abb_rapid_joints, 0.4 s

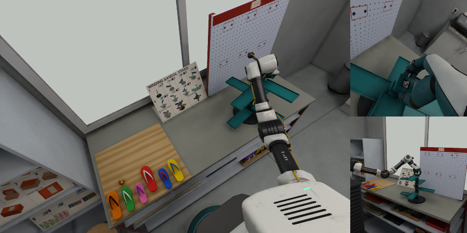R joints 64 35 60 -9 -95 54, 552 -624 317, 17 0 -98, 15 -99 2, 34, tips 16 20 124, 25 69 125, 7 69 126, -10 42 56, -22 41 51. Torso joints 330. Base. Camera 106 130 1025, 57 -22 -79, -51 -85 -12
MoveAbsJ [63.6,35.3,60.5,-8.7,-94.9,54.1], vmax, fine, tool0;
g_MoveTo 33.5;
Set_thumb [15.5,20.5,124.2];
Set_index [24.9,68.9,125.2];
Set_middle [6.7,69.2,125.5];
Set_ring [-9.9,42.3,56.2];
Set_little [-21.7,41.4,50.8];
Set_torso [330.3];
Set_base [0.0,0.0,0.0];

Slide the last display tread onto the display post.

MoveAbsJ [63.1,35.4,60.3,-8.5,-94.5,54.3], vmax, fine, tool0;
g_MoveTo 19.0;
Set_thumb [19.5,51.3,114.2];
Set_index [22.0,53.6,121.2];
Set_middle [5.7,52.9,118.5];
Set_ring [-10.0,42.6,56.0];
Set_little [-21.3,41.4,50.8];
Set_base [-0.1,-0.1,0.0];
